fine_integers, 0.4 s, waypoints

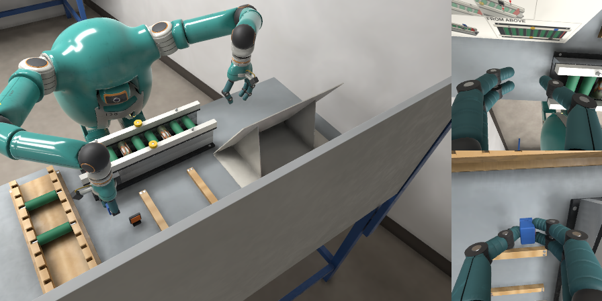R 583 -215 90, -6 0 -100, -100 0 6, 14, tips 0 -15 144, 12 16 146, -12 16 146. L 469 311 192, -1 0 -100, 0 -100 0, 36, tips 0 27 146, 12 -26 147, -12 -26 147. Base. Camera 1207 -290 984, -52 40 -75, 56 82 5
58281,-21469,9034,21911,-21977,-633,1371,0,-1525,14409,1152,1560,14601,-1151,1551,14590,46936,31064,19231,31390,22,-151,3607,0,2731,14568,1151,-2586,14665,-1152,-2586,14665,0,0,0

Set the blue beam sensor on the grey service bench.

61742,-22879,3405,21957,-22018,-519,0,0,894,13113,1152,-526,13706,-1152,-535,13695,46947,31037,19235,31385,20,-162,3619,0,2735,14570,1152,-2614,14684,-1152,-2614,14684,-1,12,0
